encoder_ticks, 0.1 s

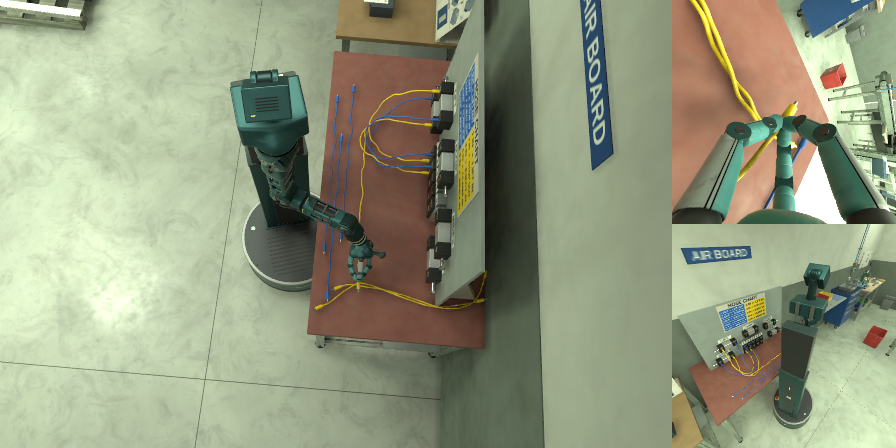R joints -51 -6 98 -13 -49 115, 417 214 75, 77 -22 -60, 5 -92 40, 0, tips 0 -10 154, 5 3 152, -9 5 154. Torso joints 801. Base. Camera 805 -21 2122, -29 9 -95, 22 98 3
1470,1974,3159,1904,1496,3358,0,0,-10,154,5,3,152,-9,5,154,801,0,0,2048

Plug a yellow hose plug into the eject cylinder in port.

1532,2001,3150,1968,1495,3259,0,0,-1,150,-2,-1,148,1,-1,148,801,0,0,2048
